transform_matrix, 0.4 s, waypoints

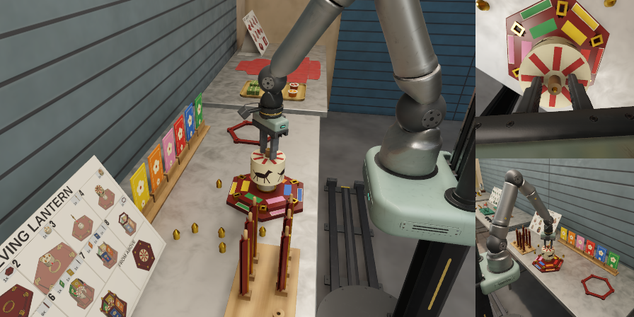R 425 6 980, 1 1 -100, 71 -71 0, 36. Base. Camera 322 930 1514, 18 -84 -52, -98 -21 0
matrix: 0.707 0.707 0.008 0.425 0.707 -0.707 0.006 0.006 0.010 0.002 -1.000 0.980; gripper: 0.036
base: 0.000 0.000 0.000

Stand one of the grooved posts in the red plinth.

matrix: 0.707 0.707 0.009 0.425 0.707 -0.707 0.005 0.006 0.010 0.002 -1.000 0.990
